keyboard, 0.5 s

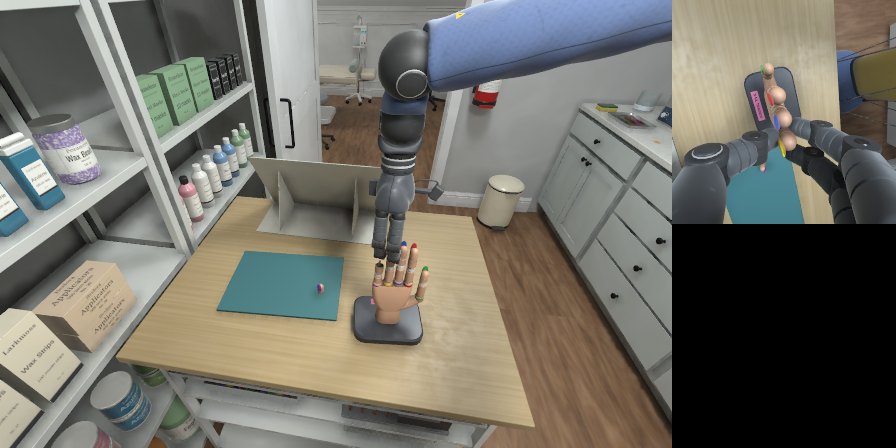R 113 444 481, 1 99 -13, -36 -12 -93, 4, tips 0 -15 176, 15 14 177, -15 10 177. Camera 1569, 0 61 79, 100 0 0

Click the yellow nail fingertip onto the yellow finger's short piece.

> f1 w1 x4 thumb 0 1 0 index 0 -1 -1 middle 0 -1 -1
